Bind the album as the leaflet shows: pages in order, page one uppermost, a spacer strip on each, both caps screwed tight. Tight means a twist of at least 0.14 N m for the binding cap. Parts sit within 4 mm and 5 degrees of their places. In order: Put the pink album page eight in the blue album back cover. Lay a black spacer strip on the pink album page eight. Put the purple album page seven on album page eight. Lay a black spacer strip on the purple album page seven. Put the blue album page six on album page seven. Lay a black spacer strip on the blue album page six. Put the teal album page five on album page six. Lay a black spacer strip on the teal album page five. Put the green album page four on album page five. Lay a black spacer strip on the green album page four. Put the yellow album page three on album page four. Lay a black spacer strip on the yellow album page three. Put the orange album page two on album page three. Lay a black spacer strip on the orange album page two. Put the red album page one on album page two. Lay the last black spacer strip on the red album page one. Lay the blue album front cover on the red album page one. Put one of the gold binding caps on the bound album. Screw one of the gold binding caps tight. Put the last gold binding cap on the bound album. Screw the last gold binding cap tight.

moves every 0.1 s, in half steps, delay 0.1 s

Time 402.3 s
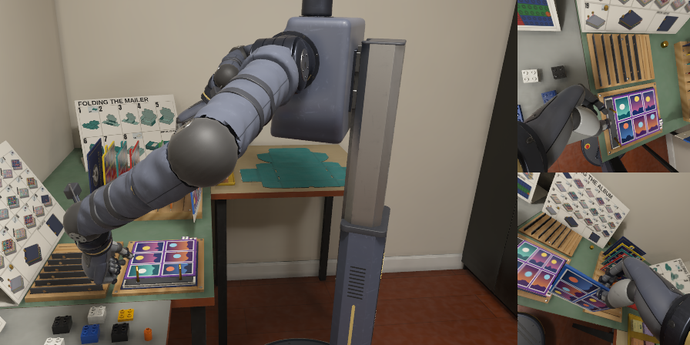C520 R452592543502600498400502507000t515538624i523553626m506554625r489542556l478542551e484539626 L426630458549553569572431502001t515465625i516441626m506457574r490460566l478460558e481546391

R485506474488554473500 L466484502499552534500
R486506482488554473500 L469486502498552536500l501500501
R486506485488554473500e482510467 L470486503498552539500
R485508484486552472500e482488474 L473488502500552537500
R483514482482550471500e488484486 L474492501500552537500
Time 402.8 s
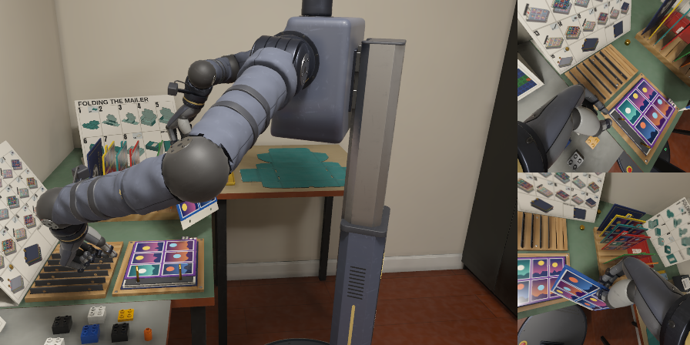C520 R449593535523595480420530552000t515538624i523553626m506554625r489542556l478542551e476545611 L418627457556572541582458462001t515465625i516441626m506457574r490460566l479460560e478553395

R479520482473546472500e501508498 L475492504498552539500
R476526482466540472500e514536508 L476494502497550538500
R478532483460534473500e523552512 L478494503497550538500
R477536480455530476500e532568511 L479496502498552539500
R476540479454528478500e537574508 L480496500498552539500
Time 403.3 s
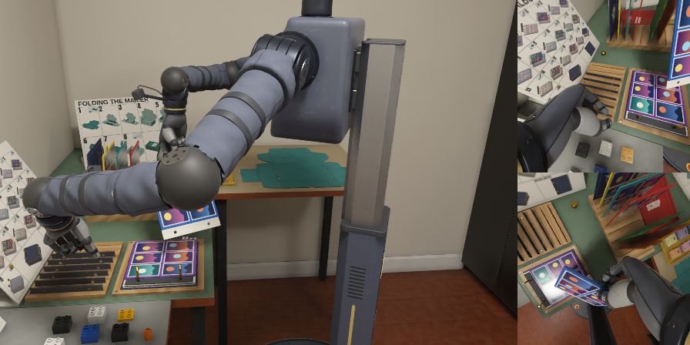C520 R444599528532576443457565562000t515538624i523553626m506554625r489542556l478542551e477550611 L410626456540590515564484425001t515465625i516441626m506457574r490460566l479460560e475558399

R477542478454528478500 L481498498498552539500
R476542475454528478500 L480496500498552539500
R476542475454528478500 L480498500498550536500
R484542475457526480500 L481498498499544532500
R496546472465524486500 L486498499499532524500
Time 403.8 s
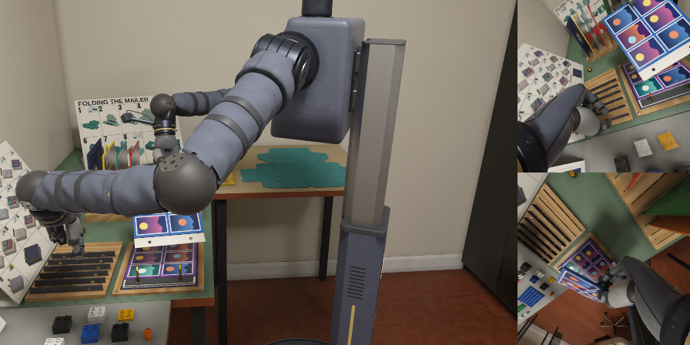C520 R437610520525537410488593535001t515538624i523553626m506554625r489542556l478542551e486569610 L403626456509600501525499403001t515465625i516441626m506457574r490460566l479460560e473562401

R506542469473520492500 L493498500498520516500
R511534468481516496500
R510526477490510497500
R506518492
R503510500
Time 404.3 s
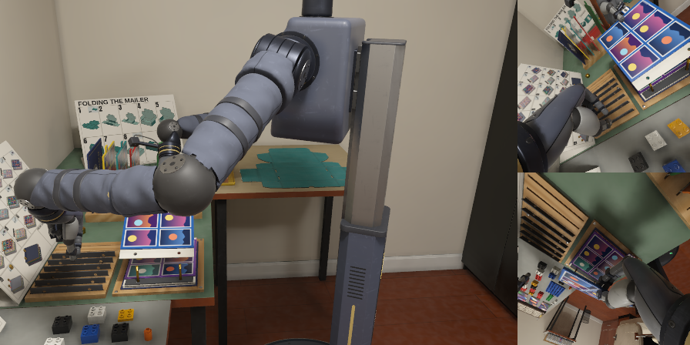C520 R437619513513517402498598517001t514538624i523553626m506554625r489542556l478542551e495580606 L401625455499600500512500401001t515465625i516441626m506457574r490460566l479460560e473562402

R502506501 L500500500
R500504500t503514495r500501500
R500504500499502502500
hold
R502500501500500500500
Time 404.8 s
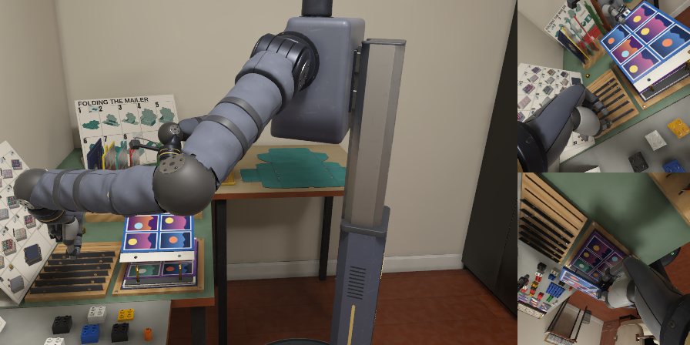C520 R437620513512517402498599517001t515538624i523553626m506554625r490543556l478542551e495581606 L401625455500600500512500401001t515465625i516441626m506457574r490460566l479460560e472562402

hold
hold
R502508501500502497500 L492508521t500502500i499499500
R503514502 L484516545
R505518504498504496500 L476522572t500501500
